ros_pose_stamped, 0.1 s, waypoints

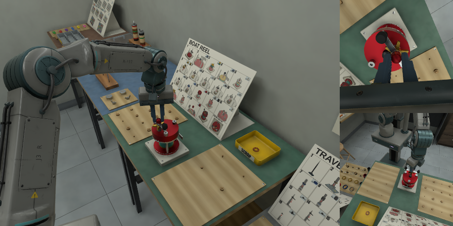R 432 442 163, -1 0 -100, -97 26 1, 17. Camera 266 -257 731, 23 76 -61, 94 -33 -5
pose: {position: {x: 0.4324, y: 0.4423, z: 0.1627}, orientation: {x: 0.609, y: -0.793, z: -0.002, w: 0.002}}
gripper: {position: 0.0166}

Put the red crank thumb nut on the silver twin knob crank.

pose: {position: {x: 0.4315, y: 0.4420, z: 0.1601}, orientation: {x: 0.682, y: -0.731, z: -0.001, w: 0.003}}
gripper: {position: 0.0316}
